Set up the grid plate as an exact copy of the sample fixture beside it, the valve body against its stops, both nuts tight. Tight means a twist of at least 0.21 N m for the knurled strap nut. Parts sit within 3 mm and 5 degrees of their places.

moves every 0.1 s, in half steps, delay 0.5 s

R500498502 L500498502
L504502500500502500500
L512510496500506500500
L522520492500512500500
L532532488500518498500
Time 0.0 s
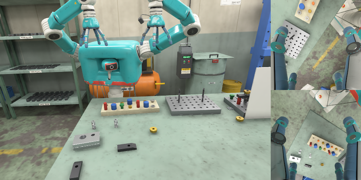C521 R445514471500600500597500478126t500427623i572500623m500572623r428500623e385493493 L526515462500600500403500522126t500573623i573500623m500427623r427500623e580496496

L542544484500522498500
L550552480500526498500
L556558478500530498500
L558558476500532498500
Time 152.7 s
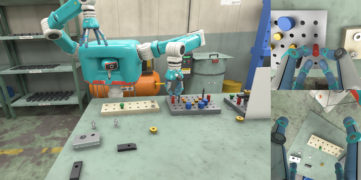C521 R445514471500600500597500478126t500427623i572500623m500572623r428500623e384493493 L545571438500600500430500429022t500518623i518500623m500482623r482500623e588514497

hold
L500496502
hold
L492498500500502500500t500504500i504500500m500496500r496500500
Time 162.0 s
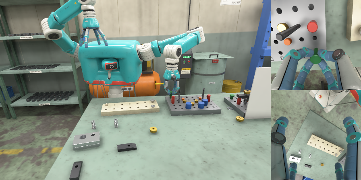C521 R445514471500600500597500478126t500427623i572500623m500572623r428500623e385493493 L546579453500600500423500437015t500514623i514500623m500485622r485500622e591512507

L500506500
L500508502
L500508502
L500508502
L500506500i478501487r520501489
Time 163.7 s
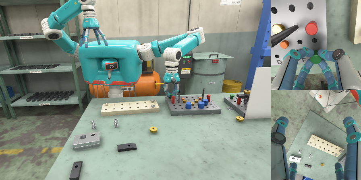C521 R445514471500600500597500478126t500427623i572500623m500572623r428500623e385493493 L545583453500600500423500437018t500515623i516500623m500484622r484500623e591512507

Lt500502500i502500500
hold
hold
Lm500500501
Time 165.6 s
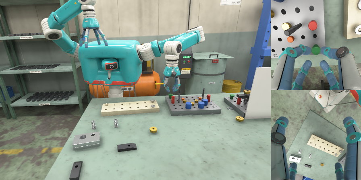C521 R445514471500600500597500478126t500427623i572500623m500572623r428500623e385493493 L546571453500600500423500437029t500522623i521500623m500479624r479500623e591510509

hold
L500496502
hold
B501500499
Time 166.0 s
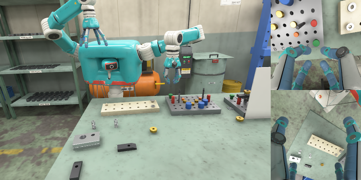C521 R445514471500600500597500478126t500427623i572500623m500572623r428500623e385493493 L545562453500600500423500437029t500522623i521500623m500479624r479500623e591509509

B510500490
B524499475
L496500490 B536499459
L494500490 B540499455
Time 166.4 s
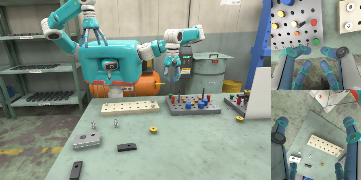C521 R445514471500600500597500478126t500427623i572500623m500572623r428500623e385493493 L545561453500600500423500437029t500522623i521500623m500479624r479500623e591509509

R502496502 B536499456
L500496504 B523498476
hold
L508494512
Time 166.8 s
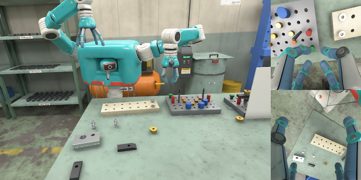C521 R435514460500600500595500470126t500427623i572500623m500572623r428500623e378493488 L534561434500600500418500443029t500522623i521500623m500479624r479500623e586509493

R506494508 L506496508
hold
hold
hold
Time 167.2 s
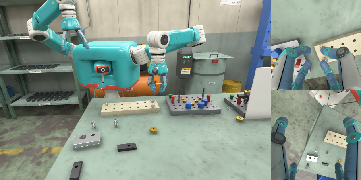C521 R428514454500600500593500464126t500427623i572500623m500572623r428500623e371493485 L524561421500600500414500448029t500522623i521500623m500479624r479500623e578509470

hold
hold
hold
hold
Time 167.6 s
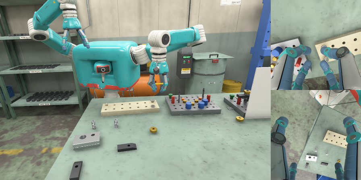C521 R428514453500600501593500464126t500427623i572500623m500572623r428500623e371493484 L525561421500600501415501448029t500522623i521500623m500479624r479500623e578509471

L490498498 B500500500
L478500490
L462504482
R500498500 L450508474
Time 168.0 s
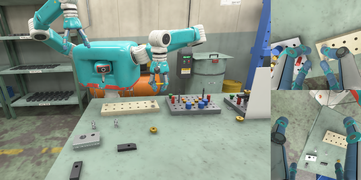C521 R428514454500600500593500464126t500427623i572500623m500572623r428500623e371493484 L525561422500600500415500448029t500522623i521500623m500479624r479500623e578509472

L436510468
L424510464500502500500
L418510462
L416510462
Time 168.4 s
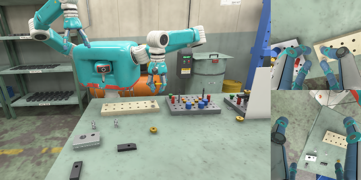C521 R428514454500600500593500464126t500427623i572500623m500572623r428500623e371493484 L519563419500600500415500448029t500522623i521500623m500479624r479500623e576511466

L414510462
L416508462
L418508462498502500500
L422510466e428512456
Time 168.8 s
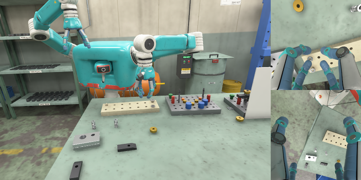C521 R428514454500600500593500464126t500427623i572500623m500572623r428500623e371493484 L502565411500600501414501449029t500522623i521500623m500479624r479500623e566518450

L442518474e446512470
L462524484e466514482
L480536492e484518490
L492542496
